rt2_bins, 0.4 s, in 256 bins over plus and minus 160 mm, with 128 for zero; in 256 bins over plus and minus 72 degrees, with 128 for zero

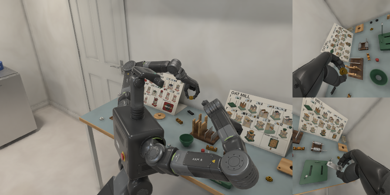R 398 -204 280, 0 0 -100, 100 -4 0, 15, tips 15 32 124, 24 63 125, 6 62 125, -10 43 56, -22 42 51. L 445 211 305, 0 0 -100, -90 43 0, 20, tips 14 -27 124, 23 -62 126, 6 -62 125, -10 -43 56, -22 -42 51. Base. Camera -262 -926 991, 30 84 -46, 93 -37 -6

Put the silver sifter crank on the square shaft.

0 126 130 129 128 128 128 254 128 128 128 128 128 128 128 128 128 128 128 128 128 128 128 126 130 128 128 128 128 242 128 128 128 128 128 128 128 128 128 128 128 128 128 128 128 89 181 138
